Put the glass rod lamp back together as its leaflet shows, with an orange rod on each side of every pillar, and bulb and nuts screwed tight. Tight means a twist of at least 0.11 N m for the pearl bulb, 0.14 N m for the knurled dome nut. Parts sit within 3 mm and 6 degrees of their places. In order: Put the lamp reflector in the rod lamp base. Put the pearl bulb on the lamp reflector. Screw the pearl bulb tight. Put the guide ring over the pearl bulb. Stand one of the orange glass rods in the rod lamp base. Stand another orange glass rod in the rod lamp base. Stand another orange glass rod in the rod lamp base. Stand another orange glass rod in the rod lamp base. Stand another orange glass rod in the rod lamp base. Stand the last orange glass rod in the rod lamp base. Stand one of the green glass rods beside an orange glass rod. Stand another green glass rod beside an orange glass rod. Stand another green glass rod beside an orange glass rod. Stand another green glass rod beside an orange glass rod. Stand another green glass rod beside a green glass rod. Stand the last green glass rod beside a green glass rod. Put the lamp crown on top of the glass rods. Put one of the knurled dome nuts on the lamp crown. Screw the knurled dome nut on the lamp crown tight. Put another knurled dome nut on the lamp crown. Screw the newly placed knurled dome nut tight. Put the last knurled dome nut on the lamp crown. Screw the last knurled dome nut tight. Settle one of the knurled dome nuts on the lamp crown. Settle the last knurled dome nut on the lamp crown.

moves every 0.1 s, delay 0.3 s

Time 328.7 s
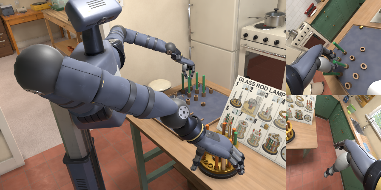C530 R534640384500600500600500496096t515488623i521606624m504606625r487607622l472604602e446549364 L552687620500600500402500479006t515465625i524444626m506445625r490460565l479461558e455608619

L500494499l501500498
L501487499i498508497r500500497l500500498
L500482499r500499497l500500498
L499480499
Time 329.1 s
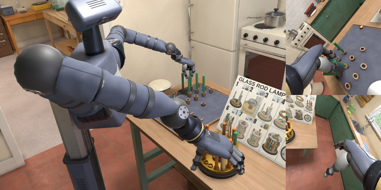C530 R534640384500600500600500496096t515488623i521606624m504606625r487607622l472604602e446549364 L552686620500600500402500479005t515465624i524444626m505446625r490460561l480461555e454608619

L500479499r500499497l500499498
L501479499
L501478495
L501478490500501501500r500499499l500499499
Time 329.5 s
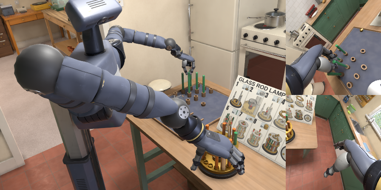C530 R534640384500600500600500496096t515488623i521606624m504606625r487607622l472604602e446549364 L552678620501600500402501479004t515465624i524444626m505446625r490459558l479461553e451608619

L502482483500503501500
L502486476500504500500
L502488470500505500500
L503488465500505500500
